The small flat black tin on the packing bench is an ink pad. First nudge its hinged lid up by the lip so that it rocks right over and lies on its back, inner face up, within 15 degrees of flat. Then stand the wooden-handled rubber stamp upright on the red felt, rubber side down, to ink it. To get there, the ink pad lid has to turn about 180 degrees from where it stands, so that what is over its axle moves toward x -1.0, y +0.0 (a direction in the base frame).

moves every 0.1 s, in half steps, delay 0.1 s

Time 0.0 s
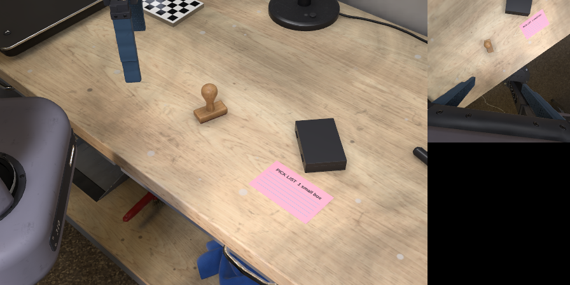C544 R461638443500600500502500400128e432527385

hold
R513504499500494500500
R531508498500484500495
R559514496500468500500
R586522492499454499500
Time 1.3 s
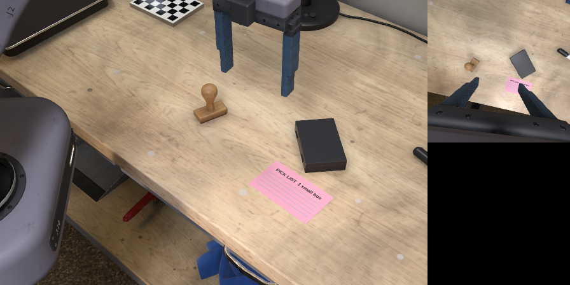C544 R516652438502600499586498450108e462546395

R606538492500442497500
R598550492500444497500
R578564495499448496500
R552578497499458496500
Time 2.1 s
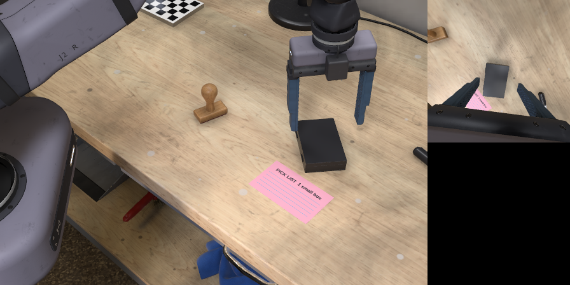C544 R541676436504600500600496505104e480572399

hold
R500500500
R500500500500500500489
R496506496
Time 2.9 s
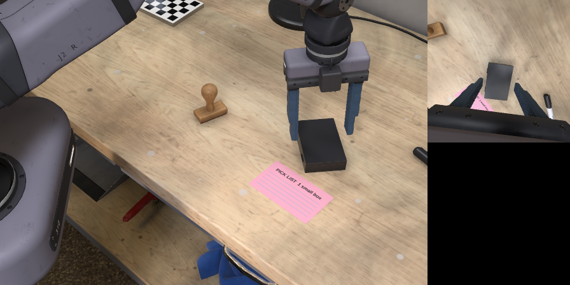C544 R539681434504600500600496504082e480572399

R500528500
R500518500
R500506500
hold
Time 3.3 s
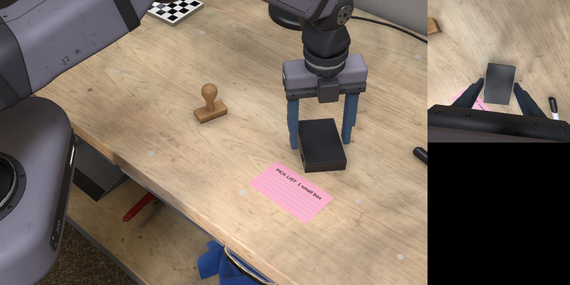C544 R539685434504600500600496504082e480574399

R500500500500500500489
R500500500
hold
R499500499500500500497
hold
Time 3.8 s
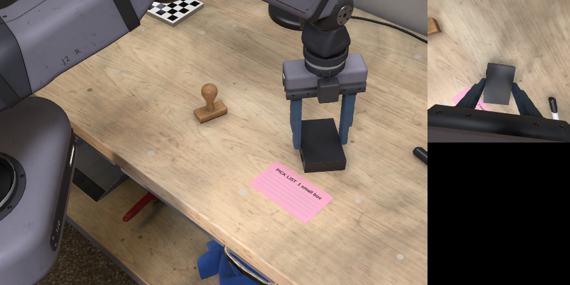C544 R539685434504600500600496504072e480574399

hold
R500500500501500499496
R500498500500500492509
R500496500500500483500
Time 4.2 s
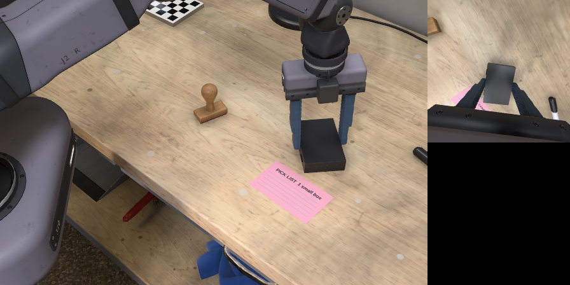C544 R539684434507600500600493504072e480572399

R500494500501500475500
R499492499501500469500
R497490497501500466500
R497490500499500467500
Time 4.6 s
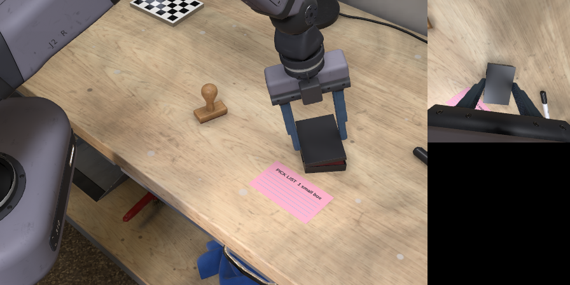C544 R539683434529596501596471504072e473562400

R496492501499500473500
R497492500500500477500
R497494500502500479500
R497494500502500479500
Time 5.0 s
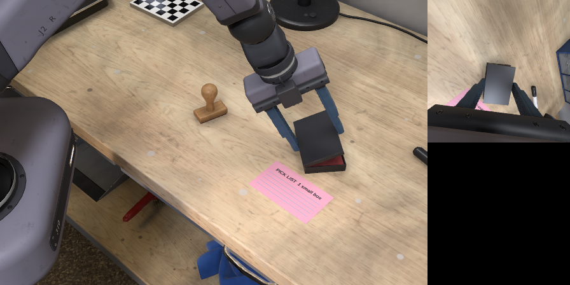C544 R538681434546589502588454504072e469558402

R497494500500502477500
R497494500500502477500
R497494503500500477500
R499494501502500479500
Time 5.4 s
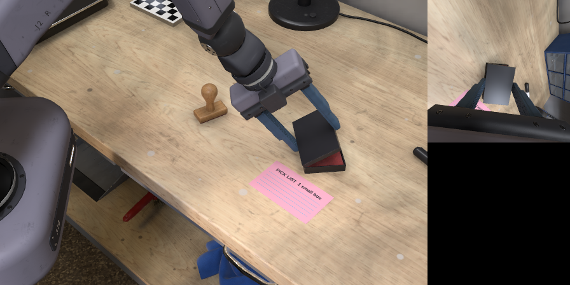C544 R537680434559581502581441504072e466557405

R499496501502500487500
hold
hold
R500500500500500500514
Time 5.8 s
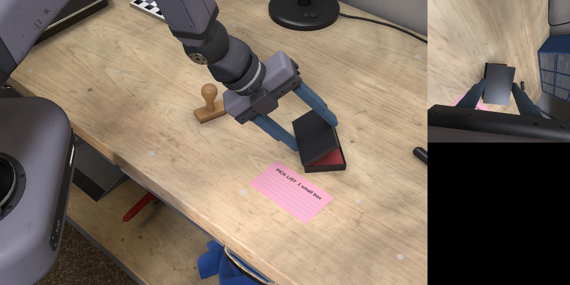C544 R536679434565576503576435503072e465558407

R500500500500500500510
hold
hold
hold
R501500499500500506500
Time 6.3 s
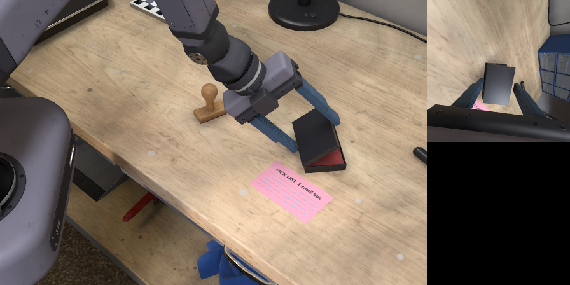C544 R536679434565576503576435503082e465558407

R501502499500500514500
R500502497500500520500
R501504499500500523500
R500504500500500523500
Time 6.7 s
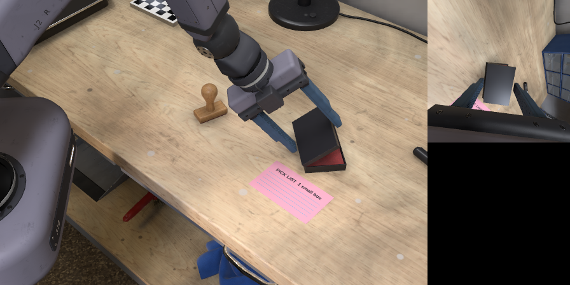C544 R536680434556583502583444504082e467557404

R500504500498500521500
R501504501498500521500
R500506500498500524500
R499508499498500527500
